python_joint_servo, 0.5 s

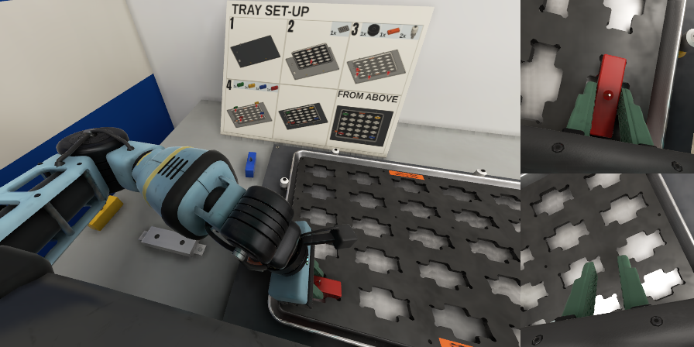R joints 25 73 25 125 -111 96 37, 436 -488 140, 48 -12 -87, -22 -98 1, 24. L joints 105 21 -89 131 -111 66 20, 306 -61 37, 0 -51 -86, -100 1 -1, 25. Torso joints 404. Base. Camera 192 18 432, 66 15 -73, 22 -98 0
right.servo_j([0.439, 1.279, 0.442, 2.177, -1.946, 1.676, 0.640])
right.gripper.move(0.024)
left.servo_j([1.833, 0.372, -1.546, 2.286, -1.938, 1.151, 0.354])
left.gripper.move(0.025)
torso.move(0.404)
base.move(0.000, 0.000, 0.000)

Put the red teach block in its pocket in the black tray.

left.servo_j([1.827, 0.374, -1.550, 2.286, -1.945, 1.148, 0.352])
left.gripper.move(0.036)
